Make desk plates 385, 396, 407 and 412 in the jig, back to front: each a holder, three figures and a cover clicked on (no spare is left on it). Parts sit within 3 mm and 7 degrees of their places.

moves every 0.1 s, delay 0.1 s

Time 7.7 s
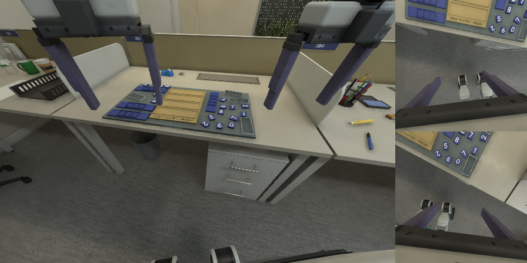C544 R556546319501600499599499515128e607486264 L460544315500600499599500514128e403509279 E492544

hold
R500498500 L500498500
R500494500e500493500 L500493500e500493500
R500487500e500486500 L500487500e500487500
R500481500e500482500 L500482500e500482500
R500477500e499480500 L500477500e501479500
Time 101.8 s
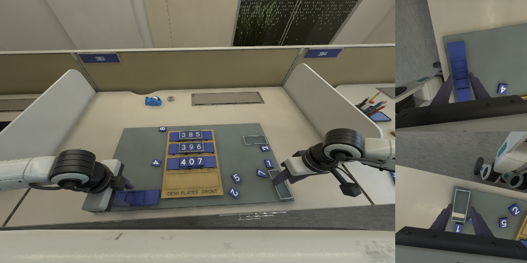C552 R581635292499600502401499488056e634539246 L434636279501600499495501600049e366548254 E500552

hold
hold
R499505501
R499510501
R500512501
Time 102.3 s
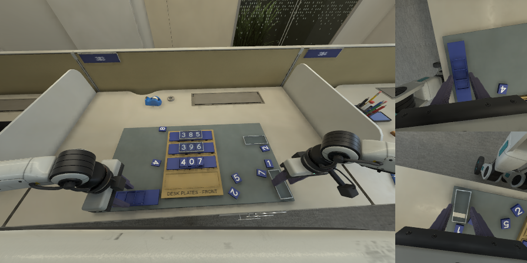C552 R582637292499600502401500488056e634539247 L435636279501600499495501600049e366548254 E500552

R500511500
R501507500
R500503501500500500484
hold
hold
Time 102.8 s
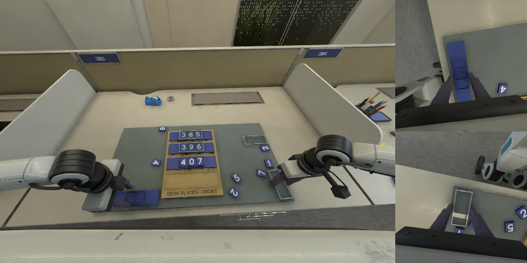C552 R582641292499600501401500488055e633540249 L435636279501600499495501600049e366548254 E500552

hold
hold
R500497500
R500492500
R498483501500499500500
R494476502500497500500
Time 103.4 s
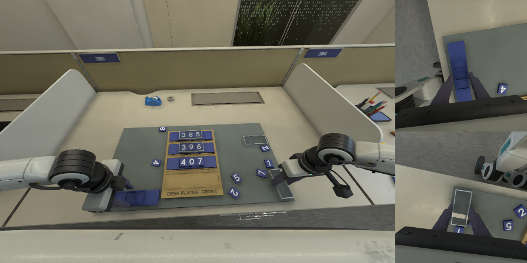C552 R582639292499600502401500488049e633540248 L434636279501600499495501600049e366548254 E500552

R480477504499491500500
R466481507499484500500
R455489510500478500500e481494549
R448497511500475500500e473494557
R445501512500473501500e466498557
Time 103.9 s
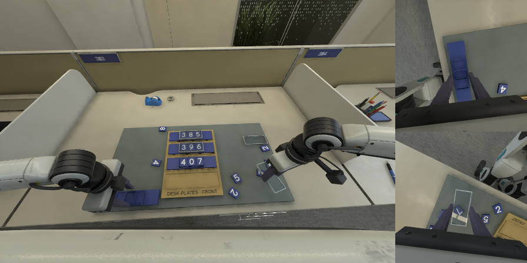C552 R565629296500600501408500461049e629537260 L434636279501600500495501600049e366548254 E500552

R443502512500473501500e462500553
R444500514500473501500
R444499515500473501500
R444498513500473501500
R444497512500473501500
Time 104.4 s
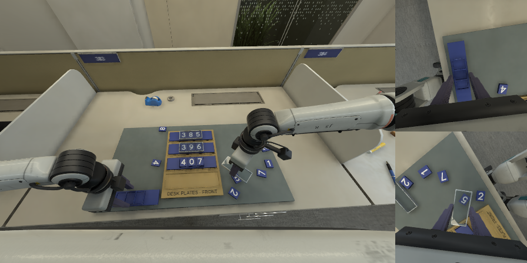C552 R533629303499600500440499420049e606537289 L434636279501600499495501600049e366548254 E500552

R444497514501473501500e448498527
R444498515501473501500
R445500514500473501500
R448504512500475501500
R459507509501480501500
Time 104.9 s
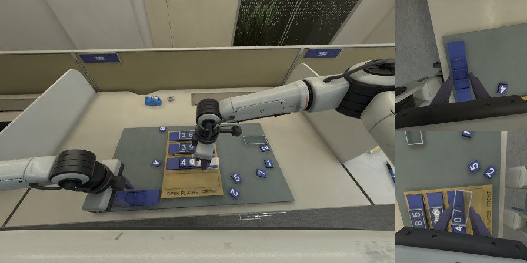C552 R505628310499600499483499401049e576538303 L435636279501600499495501600049e366548254 E500552

R471508507501486501500
R486506505501492501500
R496504502
R500502501
R500501500
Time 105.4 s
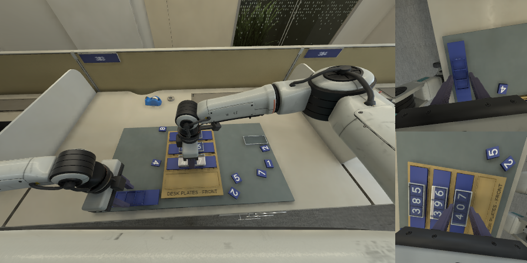C552 R491632313499600499507499400049e563541305 L434636279501600499495501600049e366548254 E500552

hold
hold
R499505501
R499509501
R500510501
R500508501
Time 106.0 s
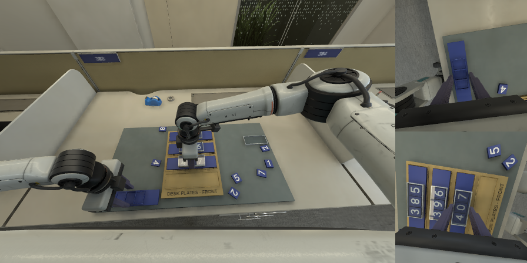C552 R491634313499600499507499400049e562543305 L435636279501600499495501600049e366548254 E500552

R500506501
R500505501
R500505501
R500506501
R500507501
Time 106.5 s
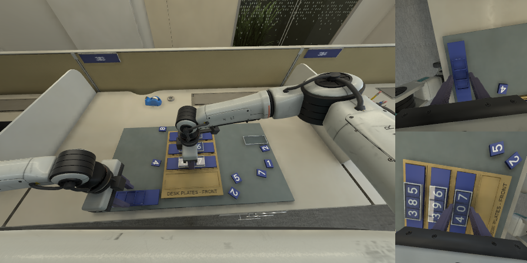C552 R491637314499600499507500400049e562544305 L434636279501600500495500600049e366548254 E500552

R500508500
L500500501
hold
R501506500
R501503501
R501501501
R501500500
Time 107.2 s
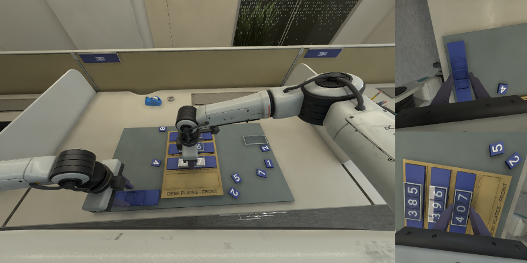C552 R491637314499600499506499400049e562544305 L435636279501600499495501600049e366548254 E500552

R501499500
hold
hold
R500498501
R500496501
R500496501
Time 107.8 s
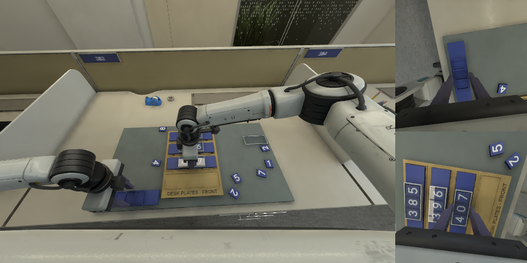C552 R491636314498600499506499400049e562544304 L435636279501600499495501600049e366548254 E500552

hold
R500499500500499500500
hold
R500500500
L500501500
R499500499 L499505499
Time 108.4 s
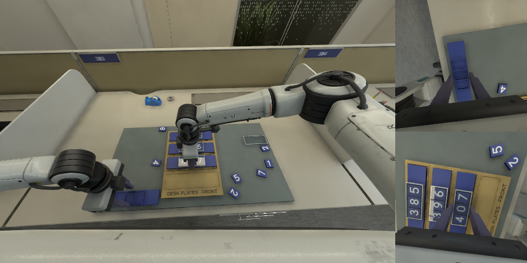C552 R491635314499600499507499400049e562544304 L435636279501600499495501600049e366548254 E500552

R498500498 L499508498
R498502498 L499510498
R499503500 L500509499
L500506500
R500501500500500500515 L500503501500500500488
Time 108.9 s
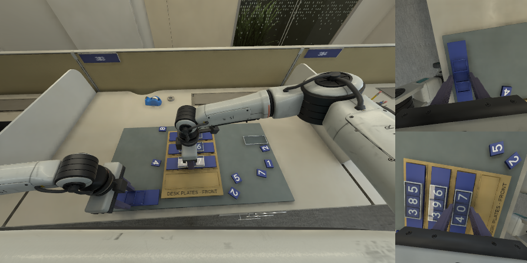C552 R491636313498600499507499400049e562544305 L434640279501600499495501600049e366549254 E500552

R500501500500500500506
hold
hold
hold
hold
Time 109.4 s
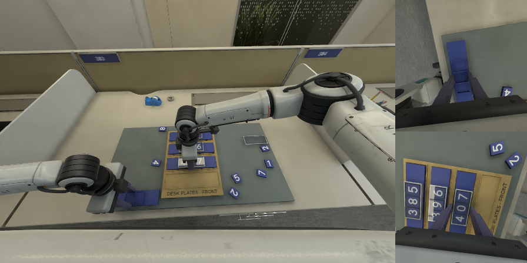C552 R491636313498600499507499400055e561544304 L434641279501600499495501600043e367549255 E500552

L500500500500500500493
R501498501 L500497500500500500504
R501496501 L500492500
R502492500 L502483501
R506488500500500500490 L507477502
R522487500 L521478504
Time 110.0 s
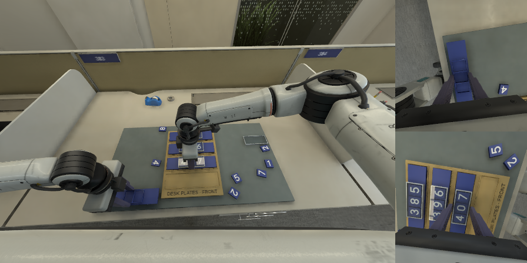C552 R491634314499600499507499400055e562543305 L435636279501600499495501600043e366548254 E500552

R539490500500501500500 L537483508
R551495501 L551489513
R557500501499501499500 L558494517e548513561
R561501500499501499500 L561498519e556511556
R562501499 L562500519501500499500e560509547
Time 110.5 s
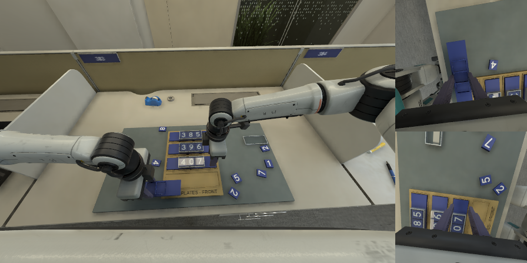C552 R516631314499600499506500400045e583539301 L459629286500600499495501600043e382553278 E500552

R562502498499501500500 L563502518
R562501498499502500500e548492467 L561503518
R564500500500502499500 L549505514
R564500502 L533507508
R563504502500501499500 L517507504
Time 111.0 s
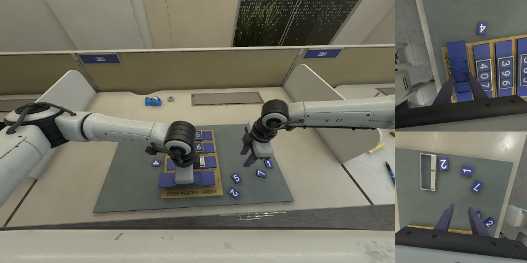C552 R548631314498600499503500400045e612536284 L488631294500600499495501600043e414558298 E500552

R559508502 L506504503
R547512501499501499500
R533513500
R518509500
R506504500
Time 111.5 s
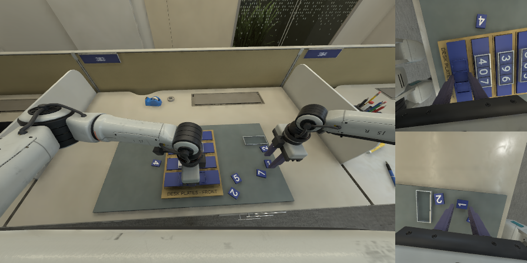C552 R577637314498600499502499400045e626538267 L493633296501600500495500600043e418559298 E500552

R501501501
hold
hold
hold
L500505500
L500511501
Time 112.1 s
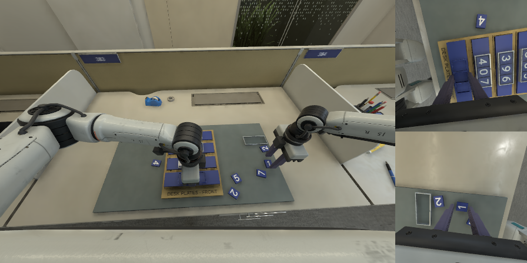C552 R578637315499600499502499400045e626538266 L493633295501600500495500600043e418559298 E500552

L500513500
L500511500
L500507501
L500504501500500500514
L500502500500500500506
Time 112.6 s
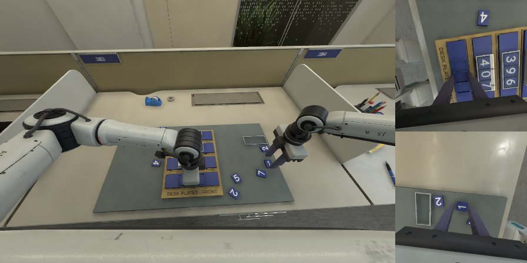C552 R578637315499600499502499400045e626538266 L493639296501600500495500600043e418562298 E500552

hold
hold
hold
L500498500
L499495500
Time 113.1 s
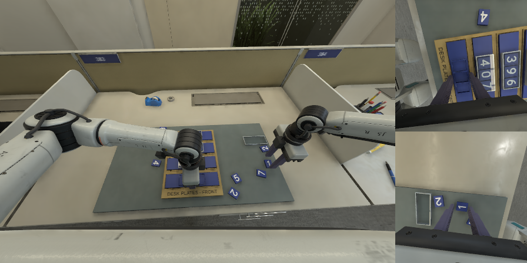C552 R578637315499600499502499400045e626538266 L493639296501600500495500600049e418562298 E500552

L498489501500502500500
L495484503500505500494
L486484507500515500500
L477487510500526500500
L470494513499535500500
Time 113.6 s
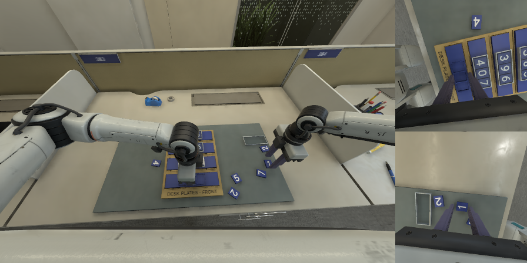C552 R577637315499600499502499400045e626538266 L490633297501600500507500600043e414558298 E500552

L466499515499541500500
L466500517500544500500
L467499517500545500500
L467500515500545501500
L466501515500545501500
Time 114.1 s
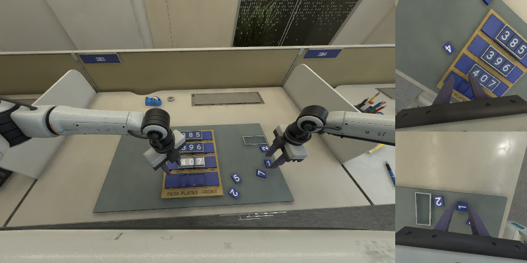C552 R578637315499600499502499400045e626538266 L473631305501600499574500567043e398550292 E500552

L465504516500544500500
L467507518500542500500
L473511515500534500500
L481513510500524501500
L490511505501513501500
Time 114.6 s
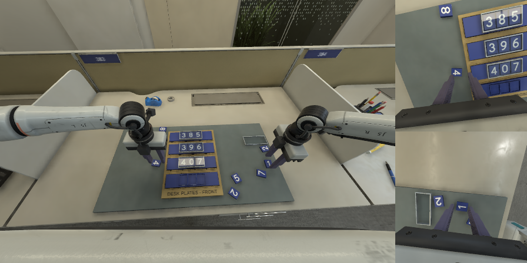C552 R578637315499600499502499400045e626538266 L455634313500600498600500495043e387547285 E500552

L497506501
L499503500500501500500
L500501500
hold
hold
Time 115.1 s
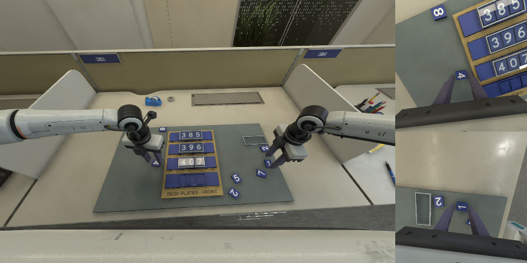C552 R578637315499600499502499400045e626538266 L452638314499600499599500483043e386548284 E500552

L500504500
L500509499
L500511499
L500510500
L500506500
L500503500501500500490
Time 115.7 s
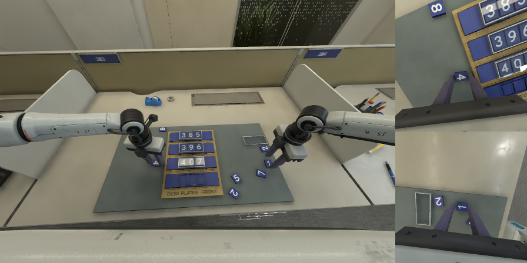C552 R578637315499600499502499400045e626538266 L452642314499600499599501483043e387550284 E500552

hold
hold
L500500500
hold
hold
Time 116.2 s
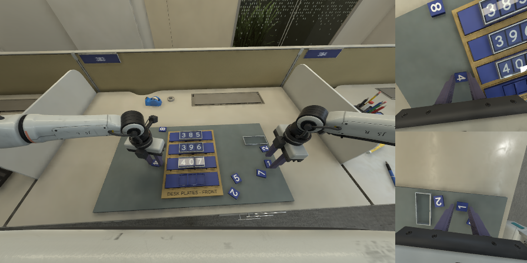C552 R578637315499600499502499400045e626538266 L452643314499600499599501484037e387550284 E500552

L500500500499500500496
L500496500
L501491500500499500500
L502482499501498500500
L505475498500495500500
L510475495499485500500
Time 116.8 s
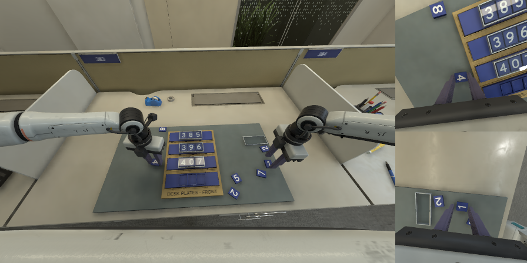C552 R578637315499600499502499400045e626538266 L453638313499600499599500485037e386548284 E500552

L516479491500474500500
L521488487500465500500e509497509
Re500498501 L524496484500459500500
R500500500 L526500483499456500500
L528501483499455500500
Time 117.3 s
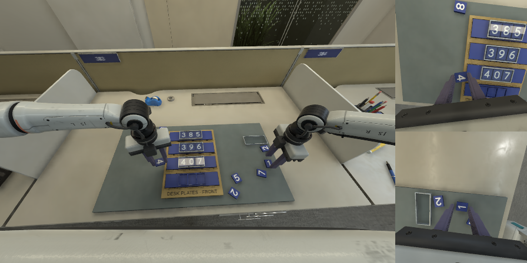C552 R578637315499600499502499400045e626537266 L462629309500600499593501537037e390545288 E500552

L529501483500455499500
L529501484501456499500
L528503484500456500500
L526505484500458500500
L521507486500466499500
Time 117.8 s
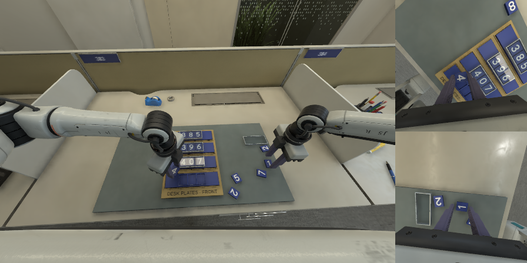C552 R578637315499600499502499400045e626537266 L477630300501600499533501594037e402552294 E500552

L515508489500476499500
L507506494500487500500
L502504498
L500502500500499500500
hold
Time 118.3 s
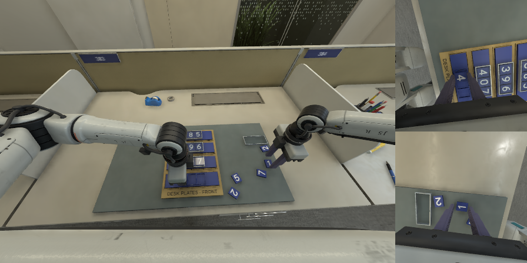C552 R578637315499600499502499400045e626537266 L484633295501600500495500600037e409558296 E500552

hold
R500504499 L500504500
R501508499 L500508499
R500509499 L501509499
R499508499 L501507500
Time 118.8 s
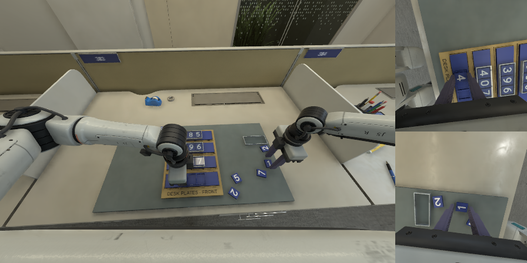C552 R578638314499600499502499400045e626538267 L484635295501600500495500600037e409559295 E500552

R500506499 L501505500500499500500
R500504499501500500489 L500503501500499500514
L500502501500500500512
hold
hold
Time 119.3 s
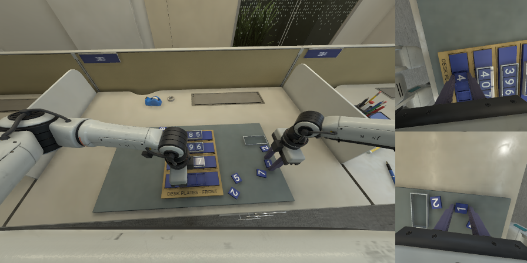C552 R578641314499600500502500400045e625539267 L484637296501600500494501600037e409560295 E500552

hold
hold
R500499500500501500496 L500499500
R500496500 L499495500
R500492500 L498489500
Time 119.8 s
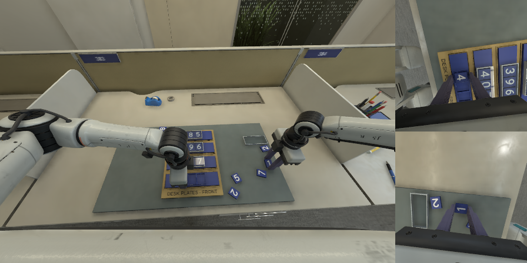C552 R577641314499600500501500400038e625539267 L484638296501600500494500600049e409560295 E500552

R498483499 L497477500
R493475498 L494466502500500500526
R479475495499499500500 L481465504
R464479491 L466472507500501500500e467477488
R450487487e483493527 L452484513499502500500
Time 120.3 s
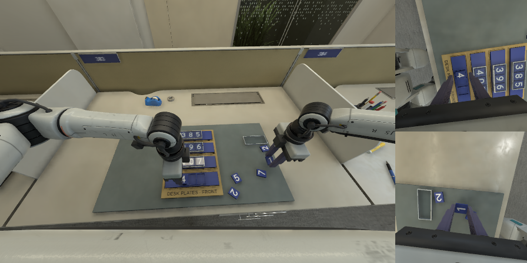C552 R573631313498600499501499400038e626536266 L479624296501600500494500600049e404553295 E500552

R441494485500499500500e474494536 L444494517499502500500
R438500486500498500500 L441499517
R440502487 L441500515500501501500
R440501487500499501500 L443499514500502501500
R439501488 L446500513500502501500
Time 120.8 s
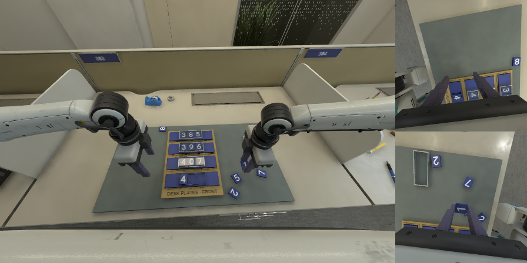C552 R542628305500600499503499400038e610535286 L450619304502600500497501600075e379545277 E500552

R438501487500499501500e447505532 L456502512
R438502486e443505527 L469502509500501500500
R438504487500499501500 L483501505
R441505488500498501500 L493500502
R452507491
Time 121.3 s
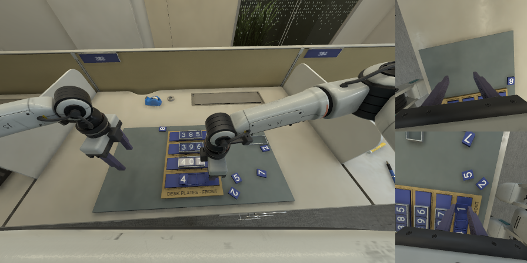C552 R508629298500600499505499400038e579538302 L429620310502600499500501600075e369543263 E500552

R467508494
R483506497
R494503499
hold
hold
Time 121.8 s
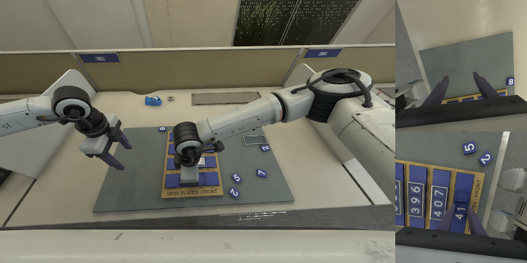C552 R492632294499600499506499400038e563543305 L429619310501600499500501600075e369543263 E500552

hold
R500504501
R500508501500499500500
R500509500
R500508501
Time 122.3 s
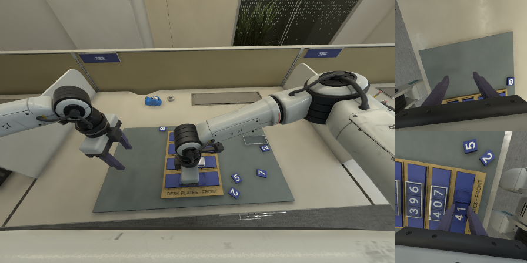C552 R492635295499600499507499400038e563544304 L429619310501600499500501600075e369543263 E500552

R500505501
R500503501500500500514
R500501501500500500512
hold
hold
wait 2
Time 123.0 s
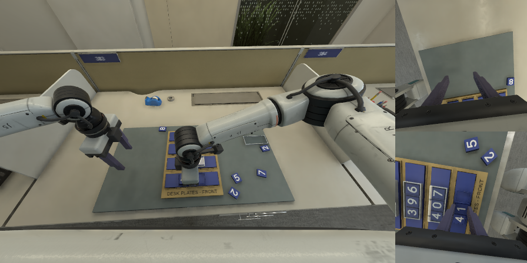C552 R492636295499600499507499400037e563545304 L429619310501600499500501600075e369543263 E500552

hold
hold
hold
R500498499
R501495500
R503491502500499500500
